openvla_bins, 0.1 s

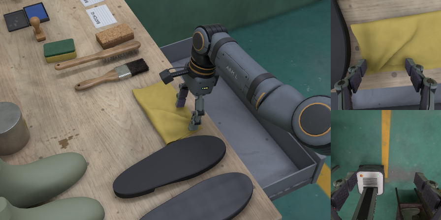R 667 -445 1282, 6 68 73, 91 -34 24, 106. L 56 11 1035, -20 74 65, -34 -67 66, 77. Camera 1694, -6 -68 -74

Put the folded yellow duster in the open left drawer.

128 128 128 128 128 128 255 126 128 125 131 132 124 159
